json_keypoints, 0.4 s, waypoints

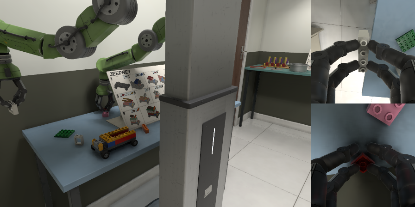R 545 -15 22, 13 0 -99, 12 99 2, 10, tips 19 -13 146, 18 13 146, -18 13 146, -18 -13 147. L 434 433 181, 0 1 -100, 9 -100 -1, 9, tips 18 13 145, 18 -13 145, -18 -12 145, -18 13 145. Base. Camera -461 535 413, 69 -66 -31, -69 -72 0
{"right": {"points": [529.6, -16.0, 140.9, 543.6, -30.4, 21.7, 547.2, -0.5, 22.3], "thumb": [18.6, -13.1, 146.3], "index": [18.4, 13.1, 146.4], "middle": [-18.4, 13.4, 146.4], "ring": [-18.4, -13.4, 146.7]}, "left": {"points": [433.3, 432.8, 301.2, 434.8, 418.8, 181.1, 432.2, 448.0, 181.3], "thumb": [18.4, 12.8, 145.1], "index": [18.4, -12.5, 144.7], "middle": [-18.4, -12.3, 145.0], "ring": [-18.4, 13.0, 144.9]}, "base": [0.0, 0.0, 0.000]}

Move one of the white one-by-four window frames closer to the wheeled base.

{"right": {"points": [529.1, -35.7, 139.1, 537.2, -51.0, 19.4, 540.9, -20.9, 19.6], "thumb": [18.6, -12.5, 146.3], "index": [18.4, 12.7, 146.4], "middle": [-18.4, 15.4, 147.1], "ring": [-18.4, -22.4, 149.8]}, "left": {"points": [433.7, 432.4, 301.1, 434.7, 423.1, 181.1, 432.9, 443.1, 181.2], "thumb": [18.4, -5.3, 136.0], "index": [18.4, 15.3, 128.9], "middle": [-18.4, 16.7, 128.1], "ring": [-18.4, -16.0, 128.9]}, "base": [0.1, 0.1, 0.000]}
